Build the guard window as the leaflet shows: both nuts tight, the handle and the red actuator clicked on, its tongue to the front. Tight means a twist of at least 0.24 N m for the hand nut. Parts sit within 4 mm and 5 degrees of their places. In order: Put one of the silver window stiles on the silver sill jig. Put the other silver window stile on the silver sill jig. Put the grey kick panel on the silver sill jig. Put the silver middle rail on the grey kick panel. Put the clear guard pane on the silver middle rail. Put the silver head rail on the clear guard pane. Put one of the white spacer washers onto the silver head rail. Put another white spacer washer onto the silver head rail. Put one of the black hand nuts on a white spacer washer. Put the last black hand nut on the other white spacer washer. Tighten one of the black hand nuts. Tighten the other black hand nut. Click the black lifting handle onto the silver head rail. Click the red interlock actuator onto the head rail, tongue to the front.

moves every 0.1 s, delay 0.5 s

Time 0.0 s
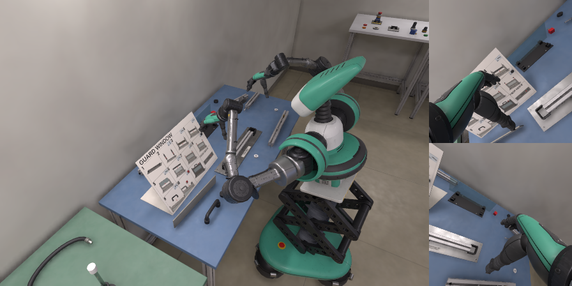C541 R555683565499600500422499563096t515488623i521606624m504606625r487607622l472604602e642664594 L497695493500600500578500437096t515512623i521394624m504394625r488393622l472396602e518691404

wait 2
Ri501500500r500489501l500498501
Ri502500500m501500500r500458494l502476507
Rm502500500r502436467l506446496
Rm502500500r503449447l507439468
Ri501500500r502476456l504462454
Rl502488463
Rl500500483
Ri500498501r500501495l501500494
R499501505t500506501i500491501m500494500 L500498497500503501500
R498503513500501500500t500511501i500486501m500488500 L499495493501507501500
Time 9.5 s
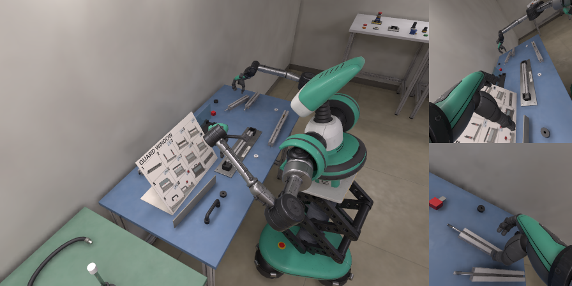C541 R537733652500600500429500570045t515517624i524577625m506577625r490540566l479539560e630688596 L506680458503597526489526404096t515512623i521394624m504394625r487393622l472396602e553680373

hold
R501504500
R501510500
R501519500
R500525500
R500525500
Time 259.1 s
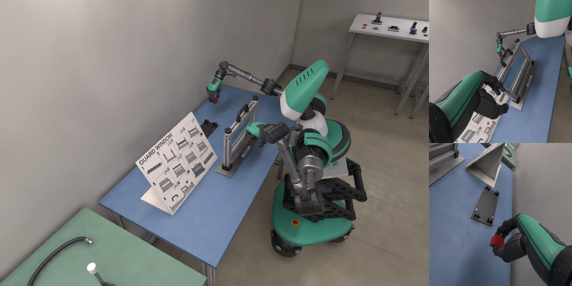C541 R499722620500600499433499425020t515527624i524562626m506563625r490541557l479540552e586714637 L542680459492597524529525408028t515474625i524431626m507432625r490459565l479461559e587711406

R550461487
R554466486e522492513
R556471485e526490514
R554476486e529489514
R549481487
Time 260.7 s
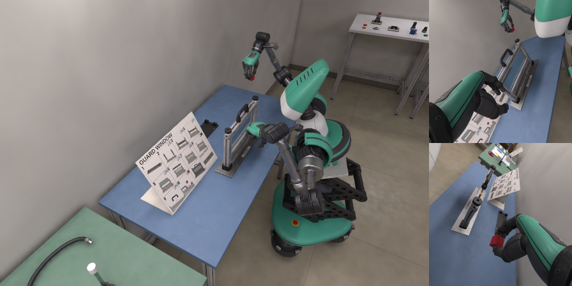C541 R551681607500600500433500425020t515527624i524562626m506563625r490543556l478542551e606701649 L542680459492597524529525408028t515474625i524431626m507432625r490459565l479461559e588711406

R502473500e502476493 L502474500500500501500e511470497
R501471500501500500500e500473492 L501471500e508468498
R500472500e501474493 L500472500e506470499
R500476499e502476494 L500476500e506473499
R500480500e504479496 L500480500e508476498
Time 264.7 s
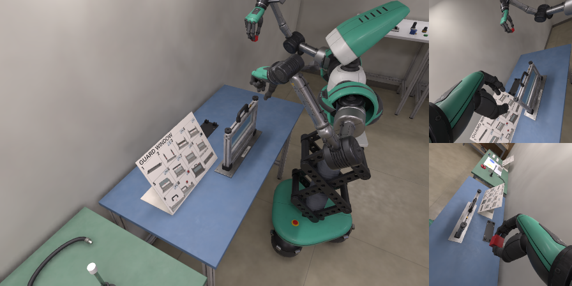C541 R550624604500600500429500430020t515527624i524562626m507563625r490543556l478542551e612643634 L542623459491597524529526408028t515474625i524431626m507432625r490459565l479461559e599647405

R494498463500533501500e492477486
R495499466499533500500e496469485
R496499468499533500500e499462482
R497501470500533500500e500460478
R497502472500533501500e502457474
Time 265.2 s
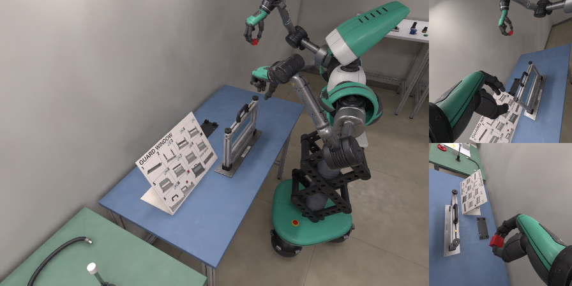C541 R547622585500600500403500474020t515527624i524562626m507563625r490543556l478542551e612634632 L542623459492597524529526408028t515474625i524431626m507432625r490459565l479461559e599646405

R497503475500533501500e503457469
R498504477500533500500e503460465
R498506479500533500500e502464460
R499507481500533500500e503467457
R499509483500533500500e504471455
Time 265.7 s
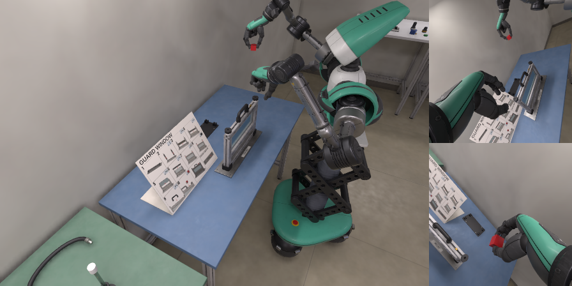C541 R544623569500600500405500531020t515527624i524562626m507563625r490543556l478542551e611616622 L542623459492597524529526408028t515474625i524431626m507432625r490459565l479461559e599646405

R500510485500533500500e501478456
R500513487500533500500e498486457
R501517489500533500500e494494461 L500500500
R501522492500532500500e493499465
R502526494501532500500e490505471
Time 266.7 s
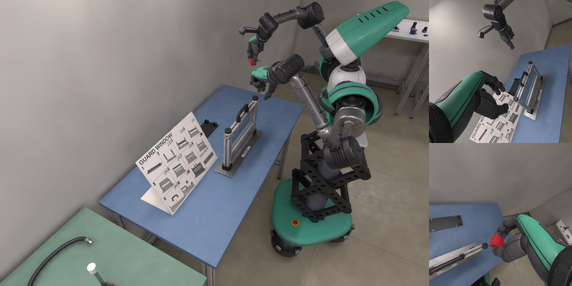C541 R544636553500600500490500600020t515527624i524562626m507563625r490543556l478542551e610595584 L542623459492597524529526408028t515474625i524431626m507432625r490459565l479461559e599646405

R502562504499515500500e479529513
R502559503499510500500e484524508
R502555502500506500500e485525506
R502541501500503500500
R501526501
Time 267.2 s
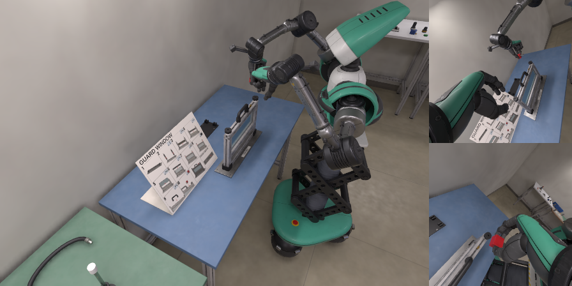C541 R545662553500600500537500593020t515527624i524562626m507563625r490543556l478542551e600606582 L542623459492597524529526408028t515474625i524431626m507432625r490459565l479461559e599646405

R500511501
hold
hold
hold
hold
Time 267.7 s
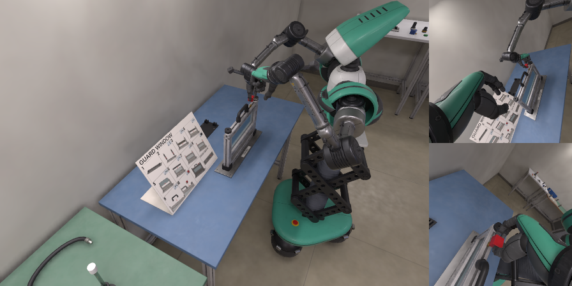C541 R546686554500600500547500588020t515527624i524562626m507563625r490543556l478542551e593616586 L542623459491597524529526408028t515474625i524431626m507432625r490459565l479461559e599646405

R501503501500502500500
R502507502500504500500
R502508502
R501506501500502500500
R500507500
R500510500
R500510500
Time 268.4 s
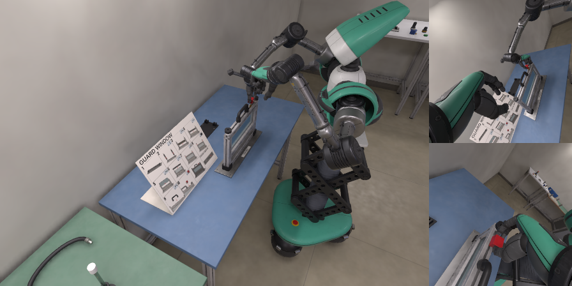C541 R546687555500600500549500587020t515527624i524562626m507563625r490543556l478542551e593617586 L542623459492597524529526408028t515474625i524431626m507432625r490459565l479461559e599646405

R500508500
hold
R501502500
hold
hold
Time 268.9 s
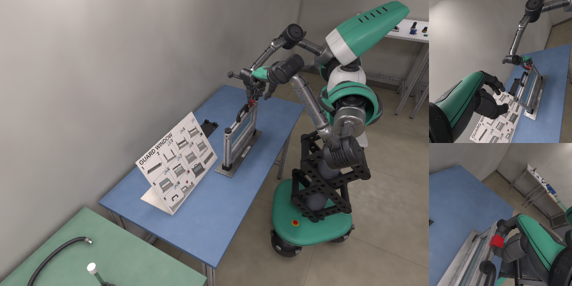C541 R546692555500600500551500586020t515527624i524562626m507563625r490543556l478542551e592619586 L542623459491597524529526408028t515474625i524431626m507432625r490459565l479461559e599646405

hold
R500502500
R500504500
R500507500
R500510500t504523493
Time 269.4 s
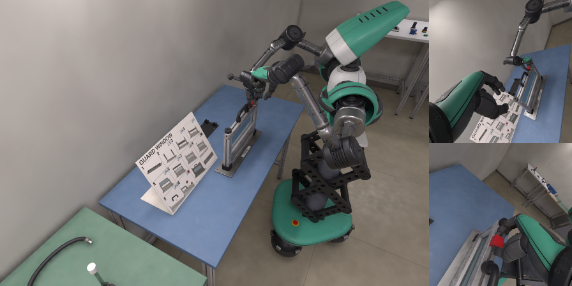C541 R546693555500600500551500586020t515527624i524562626m507563625r490543556l478542551e592620586 L542623459492597524529526408028t515474625i524431626m507432625r490459565l479461559e599646405

R500512500
R500512500500500499500
R500512500t502524492i498488496
hold
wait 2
R500509500
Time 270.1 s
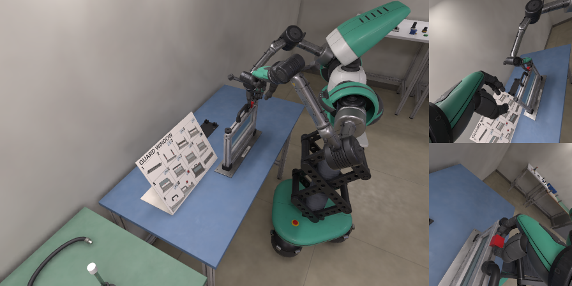C541 R546694555499600500551500586020t515526624i524561625m507562624r490543556l478542551e591621586 L542623459491597524529526408028t515474625i524431626m507432625r490459565l479461559e599646404

R500506500
R500503500
R500500500
R500498499
R500497500
R500497500
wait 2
Rt501512497i499494498m499495498
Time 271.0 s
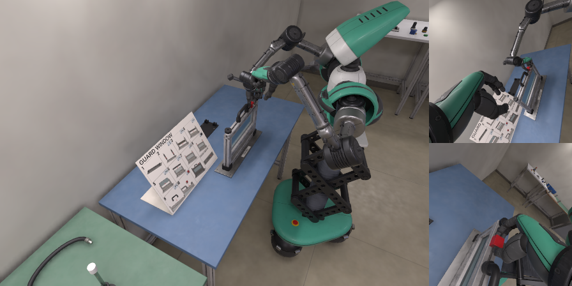C541 R546694555500600500551500586020t515526624i524561625m507562625r490543556l478542551e591620586 L542623459492597524529526408028t515474625i524431626m507432625r490459565l479461559e599646405

Rt500499500i500499500m500499500
Ri500501500m500501500
Rt500499500i500502500m500502500
Rt500499500i500502500m500502500
Rt500498500i500503500m500503500
Rt500493500i500510500m500508500r500498504l501498502
Rt500495500i500509500r500499503l500499503
Rt501498500r500498507l501498506
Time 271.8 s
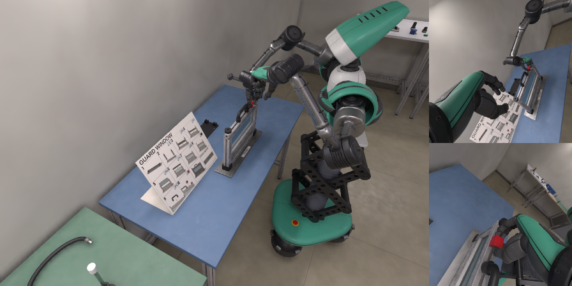C541 R546693555500600500551500586024t515524624i524563626m507564626r490543556l478542551e591620586 L542623459491597524529526408028t515474625i524431626m507432625r490459565l479461559e599646405

Rm500505500r500500504l500500504
Rm500505500r500500504l500500502
R501500501i499500499m500506500r500500502l500500502
R501497501m500506501r500500502
R501492501m500507501
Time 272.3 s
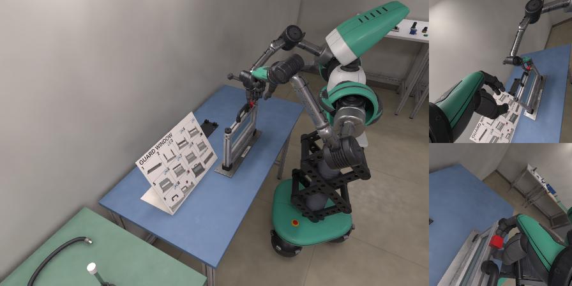C541 R546693555500600500551500586037t514519624i524573626m506569625r490542559l478540553e591620586 L542623459492597524529526408028t515474625i524431626m507432625r490459565l479461559e599646404

R500483505499498500500r500500501l501500501
R499471510498495500500m500502501r500499501
R499461520496489501500m500498500
R501457531494481501500m500497500r500499501l500499501
R504457540493474502500e534470543
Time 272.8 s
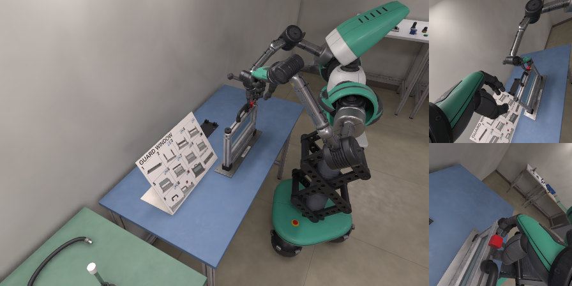C541 R546692555500600500551500586039t515520624i523574625m506574625r490541564l478540558e592620586 L542623459492597524529526408028t515474625i524431626m507432625r490459565l479461559e599646405

R508459543493470502500m500498500e542469544
R511463540495468503500m500499500e545477546
R514466535497467504500e546487547
R517470530499467505500e546496545
R519473526501467507500e546503544
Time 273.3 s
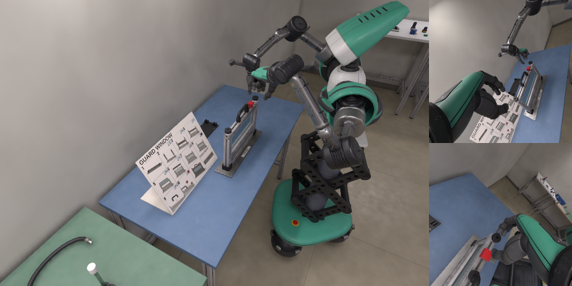C541 R546673566499600492528508596039t515520624i523574625m506574625r490540566l479539559e601609600 L542623459492597524529526408028t515474625i524431626m507432625r490459565l479461559e599646405

R521476523504467508500e544511542
R523479519506468509500
R524485516508470509500
R523491512510472510500
R519498508509477509500
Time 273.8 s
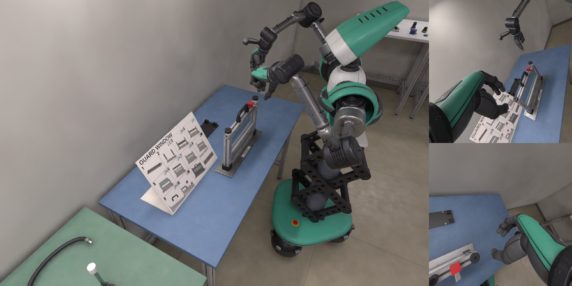C541 R553657583498599487471512595038t515520624i523574625m506573625r490540566l479539560e625603623 L542623459492597524529526408028t515474625i524431626m507432625r490459565l479461559e599646405

R513503505507484506500
R507504502504492503500
R502502501502497501500
R500500500
hold
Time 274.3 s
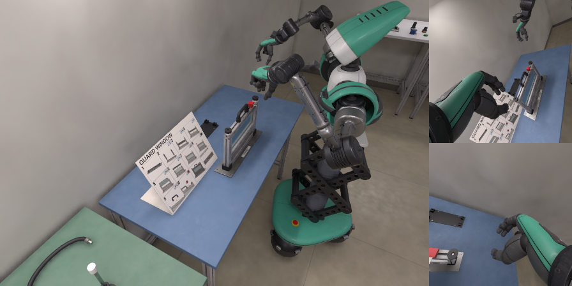C541 R564650591485599497428491569038t515520624i523574625m506573625r490540566l479539560e645613640 L542623459492597524529526408028t515474625i524431626m507432625r490459565l479461559e599646404

hold
hold
hold
hold
hold
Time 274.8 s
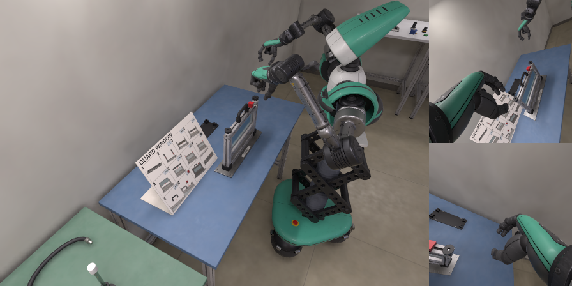C541 R566651592482598500423486563038t515520624i523574625m506573625r490540566l479539560e648616642 L542623459492597524529526408028t515474625i524431626m507432625r490459565l479461559e599646404

hold
hold
hold
hold
hold
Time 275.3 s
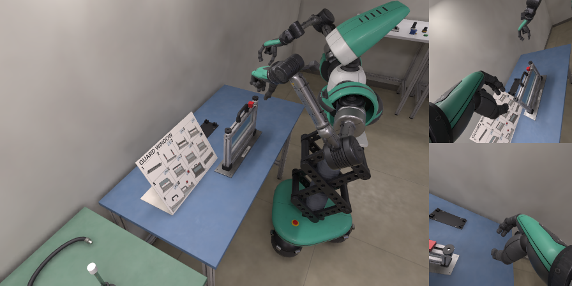C541 R566651592483598500423487563038t515520624i523574625m506573625r490540566l479539560e648616642 L542623459491597524529526408028t515474625i524431626m507432625r490459565l479461559e599646404

hold
hold
hold
hold
hold
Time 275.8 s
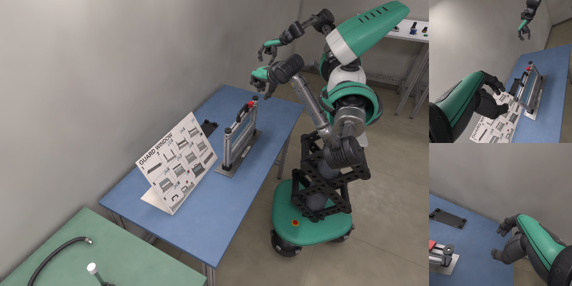C541 R566651592483598500423487563038t515520624i523574625m506573625r490540566l479539560e648616642 L542623459492597524529526408028t515474625i524431626m507432625r490459565l479461559e599646404

done
